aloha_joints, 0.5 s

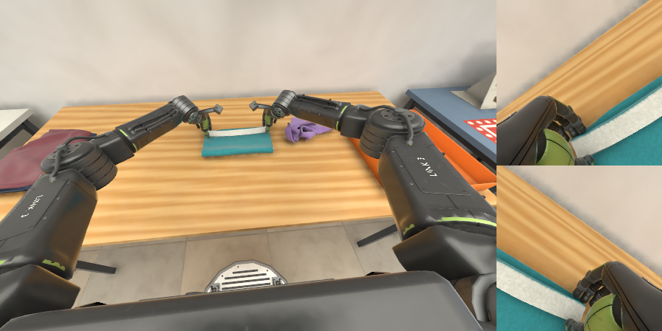R joints 85 23 -100 60 64 -45 53, 695 -142 36, 5 9 -100, 100 -1 5, 30, tips 15 24 124, 21 69 125, 4 69 125, -13 70 122, -28 72 109. L joints 76 22 -83 60 52 -53 49, 691 121 34, 4 -8 -100, -100 1 -4, 31, tips 14 -22 125, 21 -68 125, 4 -68 125, -13 -68 122, -28 -70 109. Torso joints 366. Base. Head -5 52. Camera 100 -7 528, 61 -5 -79, -9 -100 0
[1.328, 0.377, -1.448, 1.050, 0.916, -0.918, 0.849, 0.32, 0.014, -0.022, 0.125, 0.021, -0.068, 0.125, 0.004, -0.068, 0.125, -0.013, -0.068, 0.122, -0.028, -0.070, 0.109, 1.477, 0.408, -1.750, 1.044, 1.111, -0.779, 0.931, 0.31, 0.015, 0.024, 0.124, 0.021, 0.069, 0.125, 0.004, 0.069, 0.125, -0.013, 0.070, 0.122, -0.028, 0.072, 0.109, 0.366, 0.000, 0.000, 0.000, -0.089, 0.906]

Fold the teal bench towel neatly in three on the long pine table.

[1.319, 0.409, -1.455, 1.122, 0.831, -0.898, 0.926, 0.48, 0.015, -0.015, 0.125, 0.021, -0.078, 0.125, 0.004, -0.078, 0.125, -0.013, -0.079, 0.122, -0.028, -0.081, 0.109, 1.480, 0.436, -1.760, 1.111, 1.013, -0.762, 1.024, 0.49, 0.015, 0.014, 0.124, 0.021, 0.079, 0.125, 0.004, 0.079, 0.125, -0.013, 0.080, 0.122, -0.027, 0.081, 0.109, 0.366, 0.000, 0.000, 0.000, -0.089, 0.906]
